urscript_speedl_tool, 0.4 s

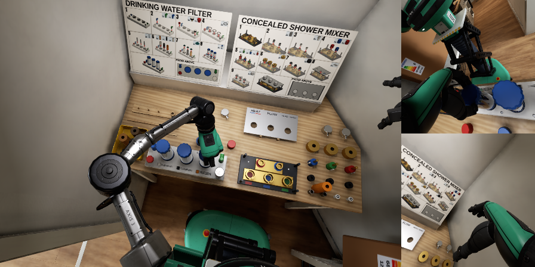R 482 558 267, 5 98 20, 25 -21 95, 96, tips 15 -12 123, 21 106 124, 4 106 125, -13 107 122, -28 104 102. L 10 850 206, -1 100 0, -27 0 96, 48, tips 15 -16 124, 24 -79 125, 6 -79 125, -9 -40 63, -21 -39 56. Base. Camera 1023, -1 95 32, 100 1 0

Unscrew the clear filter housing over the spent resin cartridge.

speedl(in_tool([0.000, 0.000, 0.000, 0.00, 0.00, 0.00]), a=5) # right
rq_move(0) # right
set_thumb([0.000, 0.000, 0.000]) # right
set_index([0.000, 0.000, 0.000]) # right
set_middle([0.000, 0.000, 0.000]) # right
set_ring([0.000, 0.000, 0.000]) # right
set_little([0.000, 0.000, 0.000]) # right
speedl(in_tool([-0.003, 0.000, -0.001, -0.02, 0.01, -2.23]), a=5) # left
rq_move(167) # left
set_thumb([0.000, -0.003, -0.001]) # left
set_index([0.000, 0.005, -0.001]) # left
set_middle([0.000, 0.005, -0.001]) # left
set_ring([0.000, -0.001, -0.008]) # left
set_little([0.000, -0.003, -0.006]) # left
set_base([0.000, 0.000, 0.000])
